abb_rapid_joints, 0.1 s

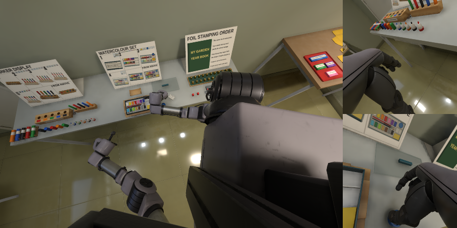R joints -9 10 93 -22 -88 98, 330 -426 52, 0 9 -100, -9 -99 -9, 28, tips 15 17 124, 23 76 125, 5 44 74, -11 40 66, -27 38 59. L joints 34 -17 40 154 40 -160, 622 -24 60, 0 0 -100, -100 0 0, 96, tips 15 12 123, 26 -105 124, 5 -106 125, -16 -106 122, -40 -102 103. Torso joints 653. Base. Camera 170 -51 887, 6 -31 -95, -98 -19 0
T_ROB_R: MoveAbsJ [-8.8,9.9,92.8,-21.9,-88.3,97.7], vmax, fine, tool0;
T_ROB_R: g_MoveTo 28.2;
T_ROB_R: Set_thumb [14.5,16.7,124.2];
T_ROB_R: Set_index [23.1,76.3,125.4];
T_ROB_R: Set_middle [5.0,43.5,74.2];
T_ROB_R: Set_ring [-11.3,39.8,65.5];
T_ROB_R: Set_little [-27.1,37.6,59.3];
T_ROB_L: MoveAbsJ [34.5,-16.7,39.9,153.8,40.4,-160.2], vmax, fine, tool0;
T_ROB_L: g_MoveTo 96.0;
T_ROB_L: Set_thumb [15.0,12.0,123.1];
T_ROB_L: Set_index [25.9,-105.4,124.4];
T_ROB_L: Set_middle [5.0,-106.2,125.3];
T_ROB_L: Set_ring [-16.1,-106.3,121.7];
T_ROB_L: Set_little [-39.7,-102.0,103.2];
Set_torso [653.1];
Set_base [0.0,0.0,0.0];

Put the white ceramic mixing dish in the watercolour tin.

T_ROB_R: MoveAbsJ [-12.7,13.3,93.2,-21.5,-92.5,109.7], vmax, fine, tool0;
T_ROB_R: g_MoveTo 28.3;
T_ROB_R: Set_thumb [14.6,16.4,124.2];
T_ROB_R: Set_index [22.9,76.4,125.3];
T_ROB_R: Set_middle [5.0,43.6,73.7];
T_ROB_R: Set_ring [-11.5,39.8,65.7];
T_ROB_R: Set_little [-27.2,37.6,58.7];
T_ROB_L: MoveAbsJ [34.5,-16.7,39.9,153.7,40.4,-160.1], vmax, fine, tool0;
Set_base [0.2,-0.1,0.0];
